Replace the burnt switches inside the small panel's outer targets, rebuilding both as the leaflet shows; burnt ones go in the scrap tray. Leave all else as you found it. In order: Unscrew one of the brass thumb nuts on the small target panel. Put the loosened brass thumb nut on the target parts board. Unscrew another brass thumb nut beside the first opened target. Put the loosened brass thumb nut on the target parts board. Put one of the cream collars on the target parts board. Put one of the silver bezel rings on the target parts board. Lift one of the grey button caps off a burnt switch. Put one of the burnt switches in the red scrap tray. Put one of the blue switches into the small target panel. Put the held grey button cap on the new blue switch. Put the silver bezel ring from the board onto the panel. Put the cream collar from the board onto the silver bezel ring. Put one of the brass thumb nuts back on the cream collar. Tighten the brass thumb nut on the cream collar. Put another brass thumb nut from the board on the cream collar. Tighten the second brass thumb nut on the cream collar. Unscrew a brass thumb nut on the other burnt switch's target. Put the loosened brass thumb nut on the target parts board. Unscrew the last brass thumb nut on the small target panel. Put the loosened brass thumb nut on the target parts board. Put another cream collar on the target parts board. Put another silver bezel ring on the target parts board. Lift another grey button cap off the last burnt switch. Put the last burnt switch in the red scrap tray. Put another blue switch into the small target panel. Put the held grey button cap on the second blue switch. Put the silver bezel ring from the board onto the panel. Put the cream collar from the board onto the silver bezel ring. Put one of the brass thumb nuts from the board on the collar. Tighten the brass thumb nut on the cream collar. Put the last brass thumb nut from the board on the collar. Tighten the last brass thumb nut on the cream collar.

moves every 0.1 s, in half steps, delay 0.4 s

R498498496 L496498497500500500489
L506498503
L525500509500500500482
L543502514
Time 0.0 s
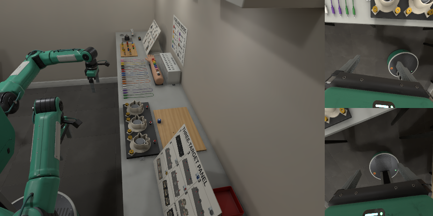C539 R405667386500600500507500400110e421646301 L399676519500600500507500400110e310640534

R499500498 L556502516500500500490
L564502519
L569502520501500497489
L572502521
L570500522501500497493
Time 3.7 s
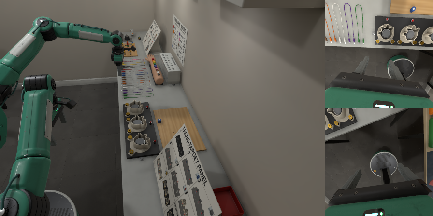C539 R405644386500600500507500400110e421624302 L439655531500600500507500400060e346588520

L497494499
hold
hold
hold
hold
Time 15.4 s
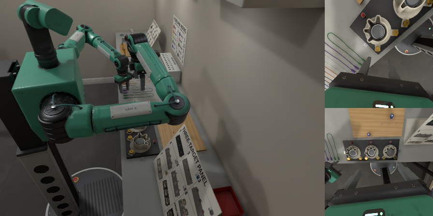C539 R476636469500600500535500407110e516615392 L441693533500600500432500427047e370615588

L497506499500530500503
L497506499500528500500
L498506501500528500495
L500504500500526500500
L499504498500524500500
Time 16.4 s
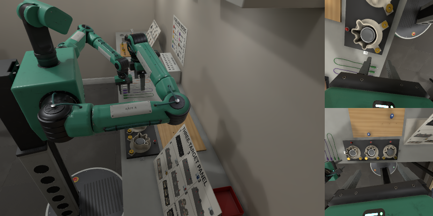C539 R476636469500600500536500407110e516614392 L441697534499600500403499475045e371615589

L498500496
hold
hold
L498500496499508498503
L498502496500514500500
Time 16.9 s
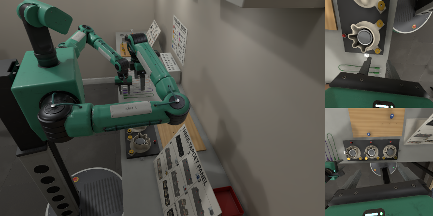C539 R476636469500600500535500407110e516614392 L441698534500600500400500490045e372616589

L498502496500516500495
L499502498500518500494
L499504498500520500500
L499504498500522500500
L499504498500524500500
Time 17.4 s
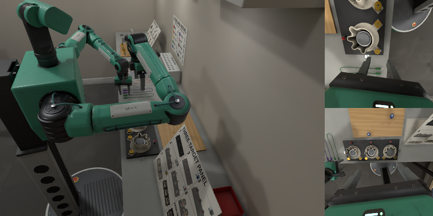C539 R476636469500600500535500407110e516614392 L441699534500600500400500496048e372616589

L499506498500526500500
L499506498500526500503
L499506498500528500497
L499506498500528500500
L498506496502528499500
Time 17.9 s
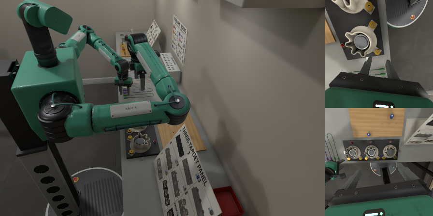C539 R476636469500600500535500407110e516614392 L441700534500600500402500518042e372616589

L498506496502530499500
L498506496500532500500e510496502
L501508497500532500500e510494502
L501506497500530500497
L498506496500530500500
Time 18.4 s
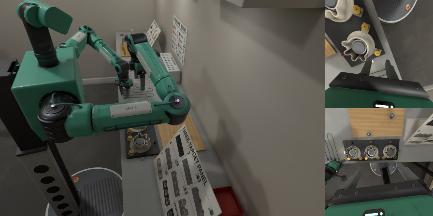C539 R476636469500600500536500407110e516614392 L441703534500600500410500543039e373617589

L498506496500530500500
L499508498500530500500
L499508498500530500500
L499506498500528500500
L501506497500528500503
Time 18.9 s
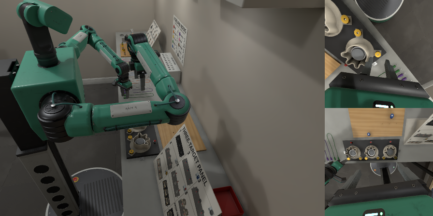C539 R476636469500600500536500407110e516614392 L441705534500600500424500565036e374616589

L498506496499528498500
L498504496499526498496
L498504496502524499500
L499504498502522499500
L499504498500520500500e512496501
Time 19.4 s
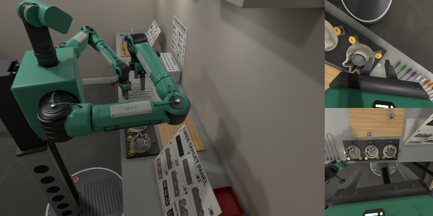C539 R476636469500600500536500407110e516614392 L442707534499600500445500583038e376617589

L499504498500520500500
L499502498500518500500
L496502497500514500500
L497502499500508500500
L499500498
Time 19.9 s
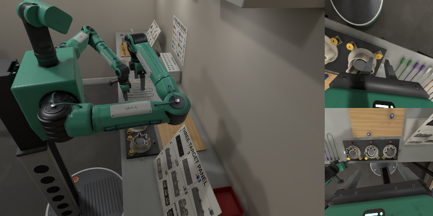C539 R476636469500600500535500407110e516614392 L441709534500600500464500593034e376617589

hold
hold
hold
L499502498500508500500
L499506498500518500500
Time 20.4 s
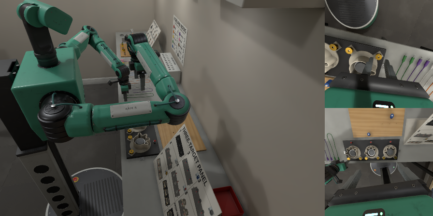C539 R476636469500600500536500407110e516614392 L441710534500600500475500597034e377617589

L501508497500524500500
L501510497502526499500
L501512497502530499500
L499514498500532500500
L499514498500532500500e504516498
L501514497500532500500
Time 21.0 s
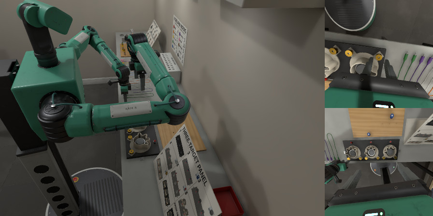C539 R476636469500600500536500407110e516614392 L442711534500600500485500599034e377617589

L502514499500530500500
L502512499500528500500
L501510497500524500500
L501508497500520500500
L499510498500512500500
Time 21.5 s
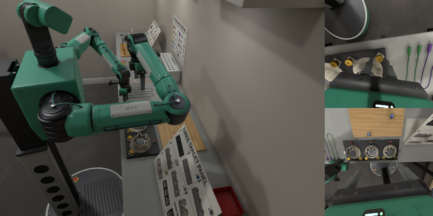C539 R476636469500600500535500407110e516614392 L442716534500600500514500599034e379620588

L499514498
L499516498
L500516500
L497514499
L496510497
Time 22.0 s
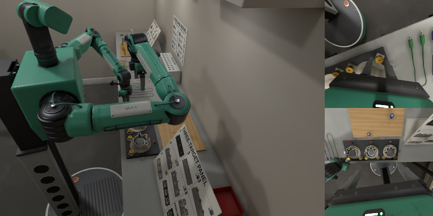C539 R476636469500600500535500407110e516614392 L443719534500600500534500594034e381620588

L498504496
hold
hold
L499498498502500499466
hold
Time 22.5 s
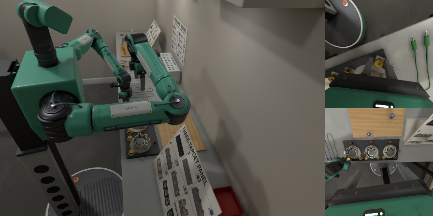C539 R476636469500600500535500407110e516614392 L442723534500600500534500594034e382622588

hold
hold
hold
hold
L497498495500472500500
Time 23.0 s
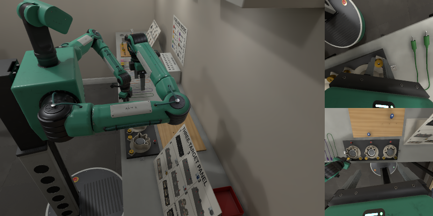C539 R476636469500600500536500407110e516614392 L443724534500600500534500594023e383622588

L497498495500444500500
L497498495500434500500
L498498496500432500500e500504500
L498498496500432500500e500504500
L498498496500432500500e498504501
L498498496500432500500e498506501
L496498497500432500500e496506500
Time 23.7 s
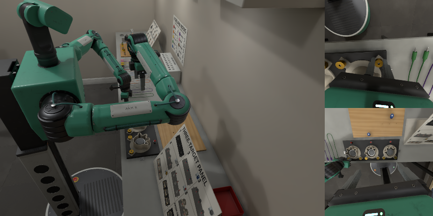C539 R476636469500600500535500407110e516614392 L443724534500600500496500600022e382624588

L496498497500432500500e496508500
L496498497500434500500e497506499
L496498497500434500500e496508500
L496498497500438500500e497506499
L496498497500460500500
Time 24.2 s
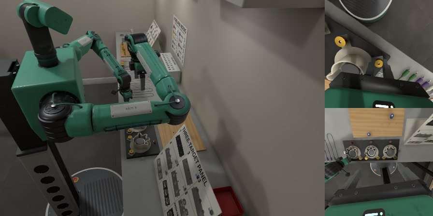C539 R476636469500600500535500407110e516614392 L443724534500600500433500574022e381625588

hold
hold
hold
L496498497500468500500
L496496497500434500500
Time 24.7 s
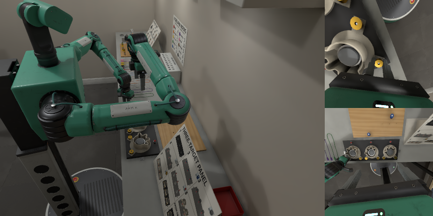C539 R476636469500600500536500407110e516614392 L443724534500600500408500540022e380627588

L496496497500420500500
L496494497500420500500
L496494497500420500500e498502501
L496494497500418500500e498500501
L496494497500418500500e497504499
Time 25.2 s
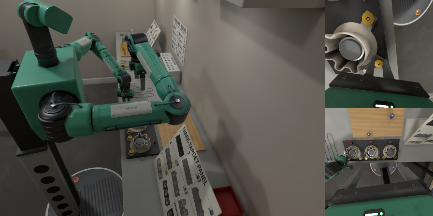C539 R476636469500600500535500407110e516614392 L443724534500600500400500502022e379628588

L496492497500420500500e496504500
L496492497500420500500e496504500
L496492497500424500500
L496492497500452500500
L495492496500484500500
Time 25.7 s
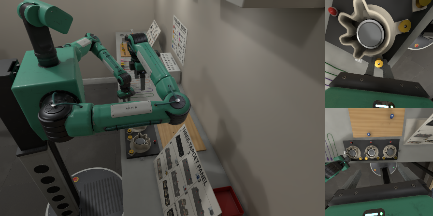C539 R476636469500600500535500407110e516614392 L443724534500600500420500439022e378629588

hold
hold
L495492496500460500500
L496492497500418500500
L496492497500402500500
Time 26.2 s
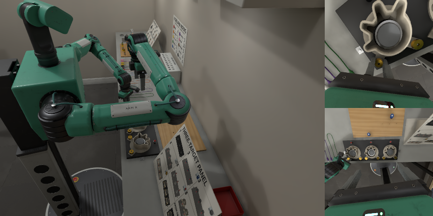C539 R476636469500600500536500407110e516614392 L443724534500600500454500411022e377630588

L496492497500400500500e498502501
L495492496500402500500
L495492496500400500500
L495492496500400500500
L495492496500398500500
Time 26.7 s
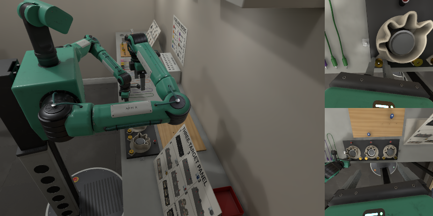C539 R476636469500600500536500407110e516614392 L443724534500600500509500400022e376632587

L495492496500400500500e497502499
L497492495500400500500e500500500
L497492495500400500500
L497492495500400500500
L497492495500400500500
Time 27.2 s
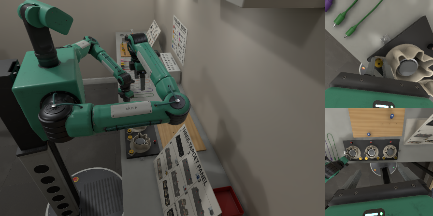C539 R476636469500600500536500407110e516614392 L443723535500600500585500447022e375634587

L497492495500406500500
L497492495500440500500
L497492495500478500500
hold
hold
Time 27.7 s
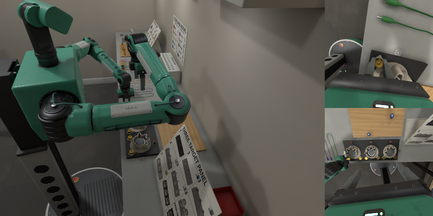C539 R476636469500600500536500407110e516614392 L443723535500600500593500536022e373636587

hold
L498490496
hold
L498488496
L499486494
hold
L499484494
L500482496
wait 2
L500490496
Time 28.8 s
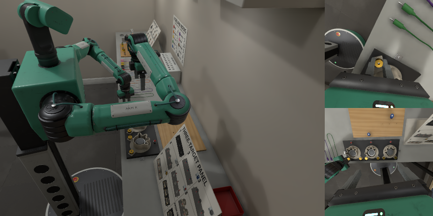C539 R476636469500600500536500407110e516614392 L443723535500600500585500552022e373637587

L500496496e505494502
L500498496
hold
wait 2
L500498496499500498514
L500498496499500498510
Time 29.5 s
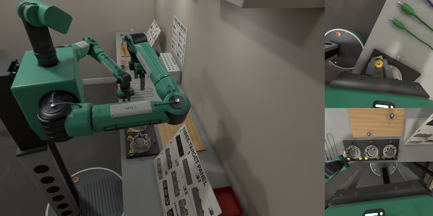C539 R476636469500600500536500407110e516614392 L443723535500600500586500552022e374636587

hold
hold
hold
hold
hold
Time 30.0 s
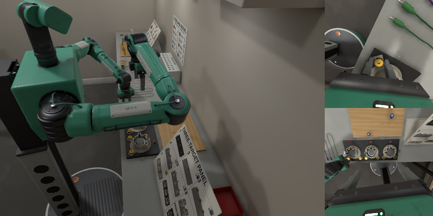C539 R476636468500600500535500407110e516614392 L443723534500600500586500552032e373636587

L496498497501544502500
L496498497500590500500
L499498498500608500500
L499496498500610500500e510490502
L498498496500610500500e511488503
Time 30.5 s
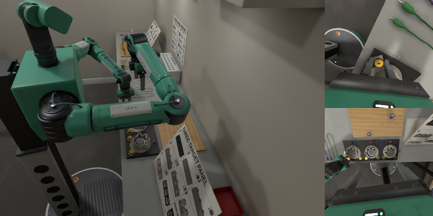C539 R476636469500600500536500407110e516614392 L443723534500600500587500549032e373636587

L499498498500610500500e510490502
L499498498500610500500e507492501
L499496498500610500500e507492501
L499498498502610499500e508492503
L499498498500610500500e510492502
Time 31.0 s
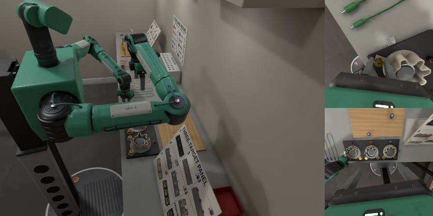C539 R476636469500600500535500407110e516614392 L443724534500600500588500453032e375634587

L501498497500610500500e510492502
L498498496500610500500e510492502
L498498496500610500500e509494500
L499496498500610500500e509492500
L499498498500610500500e510490502
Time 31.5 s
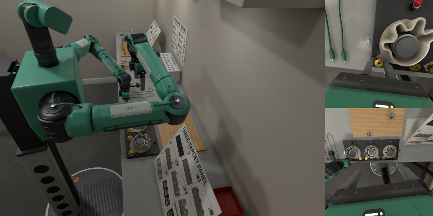C539 R476636469500600500535500407110e516614392 L443723534500600500506500400032e376632587

L499500498502610499500e510492502
L499498498502608499500e509492500
L498496496500610500500e509490500
L496498497500610500500e509490500
L497498499500610500500
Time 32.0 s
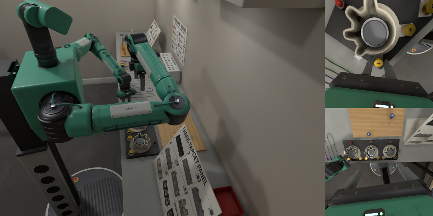C539 R476636469500600500535500407110e516615392 L443724534500600500418500442032e378629588

L499498498500610500500
L499496498500610500500
L499496498500608500500e510488502
L499496498500610500500e512486501
L500498500500610500500e512486501
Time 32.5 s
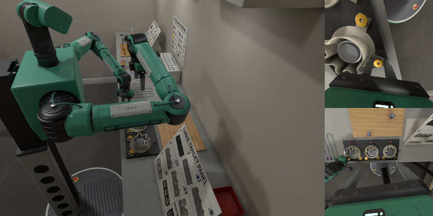C539 R476636469500600500535500407110e516614392 L442724534500600500408500539032e379627588

L497498499500610500500e512484501
L499498498499610498500
L501498497499600498500
L499498498500564500500
L499498498
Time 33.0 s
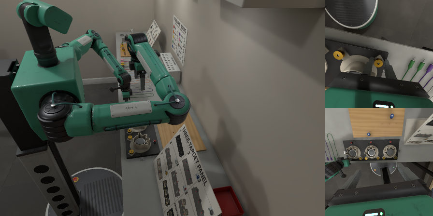C539 R476636469500600500536500407110e516614392 L442723535500600500496500600032e382623588

hold
L499498498500500500500
hold
hold
L498498496502500499468
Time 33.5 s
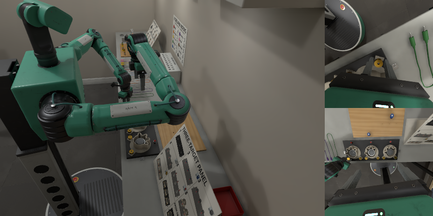C539 R476636469500600500536500407110e516614392 L443723535500600500543500590032e383622588

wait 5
L499496498
L498492496500492500500
L498492496500454500500
L500492496500414500500
L500492496500396500500e497508499
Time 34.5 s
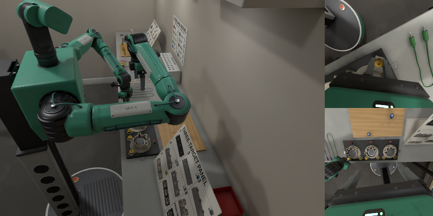C539 R476636469500600500535500407110e516614392 L443723535500600500543500590023e383622588

L500494496500390500500e497508499
L498494496500390500500e496506500
L498492496500390500500
L498492496500390500500
L499492498500392500500
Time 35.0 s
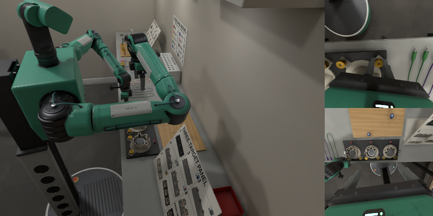C539 R476636469500600500536500407110e516614392 L443723534500600500492500600023e381623588

L499492498500392500500
L499492498500390500500e497504499
L497492499500390500500e497502499
L497492499500390500500e496506500
L496492500501388502500e493510499
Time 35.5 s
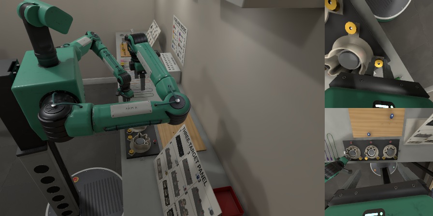C539 R476636469500600500535500407110e516614392 L443723534500600500411500546022e379626588

L496492500501398502500e495508498
L496492500500436500500e497502499
hold
L496494500501496502500
hold
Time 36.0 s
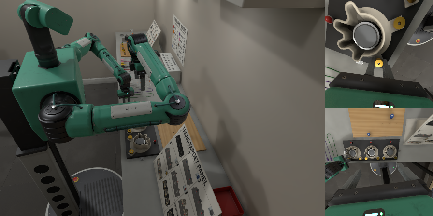C539 R476636469500600500535500407110e516614392 L443723534500600500420500440022e377629588

hold
L495494498501456502500
L493494499501410502500
L493494499501392502500
L493494499501390502500e497504499
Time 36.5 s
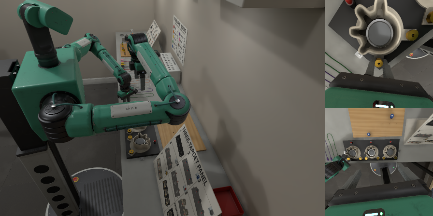C539 R476636469500600500535500407110e516614392 L443723534500600500433500426022e377629588

L493494499501390502500e500502500
L494494497499390503500e497506499
L494494497498390501500e495508498
L494494497500390500500e497506499
L494492497500390500500e497506499
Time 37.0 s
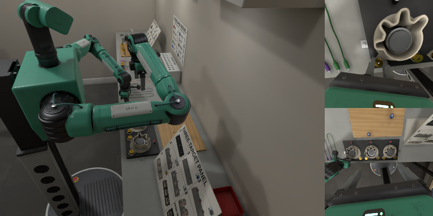C539 R476636469500600500536500407110e516614392 L443723534501600500499500400022e376631587

L495492496498390501500
L495492496498392501500
L495492496500392500500
L497492495500390500500
L497492495500398500500e499502498
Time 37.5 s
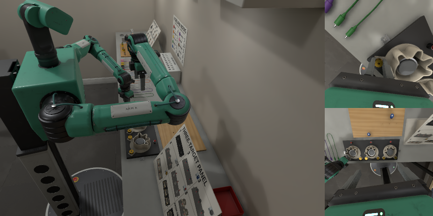C539 R476636469500600500536500407110e516615392 L443723535500600500585500447022e375633587

L497492495500436500500
L499492494500476500500
hold
hold
hold
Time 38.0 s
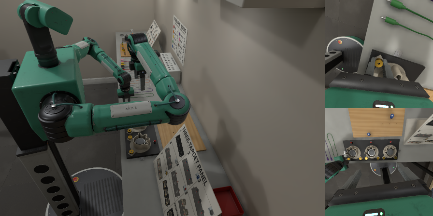C539 R476636469500600500536500407110e516614392 L443723535500600500591500543022e373635587

L497490495
L497488495
hold
hold
L499492494
L497496495
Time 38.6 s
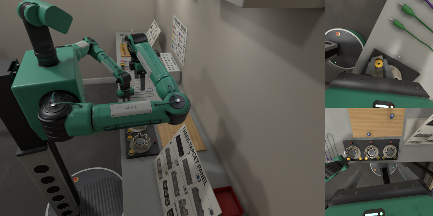C539 R476636469500600500536500407110e516614392 L443723535500600500585500552022e373635587

L497498495
hold
hold
L497498495500502500515
L497498495500502500510
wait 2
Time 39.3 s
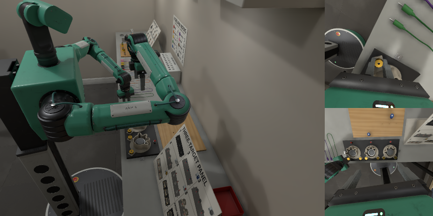C539 R476636469500600500536500407110e516614392 L443723535500600500585500552022e373635587

hold
hold
L499498498500546500500
L499498498500590500500
L501498497500608500500
L501498497500610500500e511490503
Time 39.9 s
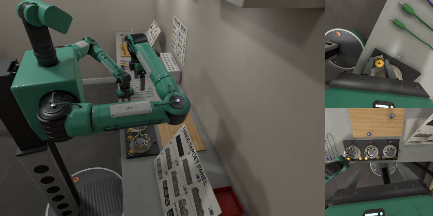C539 R476636469500600500536500407110e516614392 L443723534500600500586500552032e373635587

L499498498500608500500e513488502
L499498498500608500500e510490502
L498498496500610500500e507492501
L498498496500610500500e507494501
L499496498500608500500e507492501
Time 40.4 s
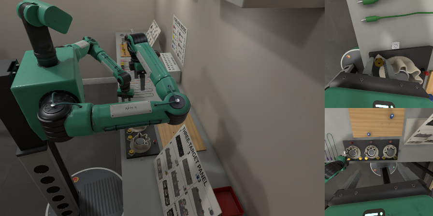C539 R476636469500600500536500407110e516614392 L443723534500600500596500471032e375633587

L499496498500608500500e508490503
L499498498500610500500
L499498498500610500500
L499498498502610499500
L497498499502610499500e510488502
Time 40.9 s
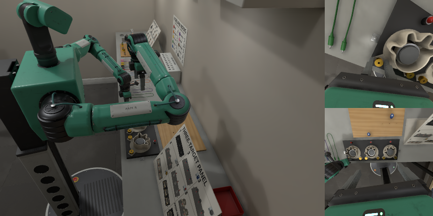C539 R476636469500600500536500407110e516614392 L443723534500600500536500407032e376632587

L498498496500608500500
L500498496500610500500
L499498498500610500500
L499498498500610500500
L499498498502608499500e512488501
